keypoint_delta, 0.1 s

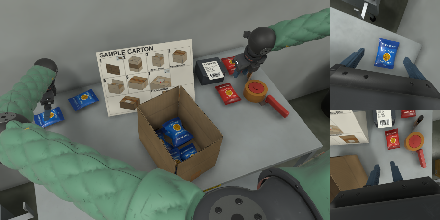R 309 829 813, -10 97 24, 92 0 39, 31. L -506 1003 765, -30 94 -16, -47 0 88, 110. Base. Camera 1110, 1 80 60, 100 -2 0

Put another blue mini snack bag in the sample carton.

R500500500500500499500500499 L500500500 B508500501
